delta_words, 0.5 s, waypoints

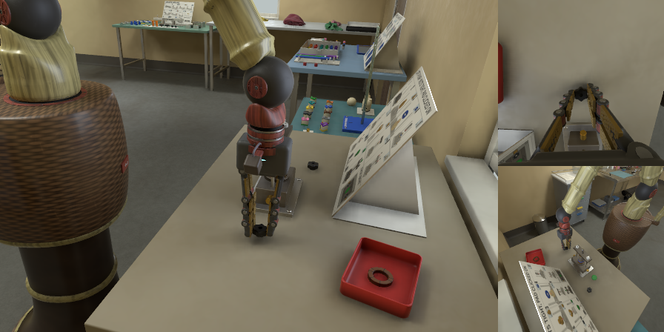R 35 426 607, 0 100 0, -97 0 23, 27. Base. Camera 1263, 1 44 90, 100 -3 0

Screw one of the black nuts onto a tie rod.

R right 3 up 91 away 31 ccw 28 close 8 B500500500
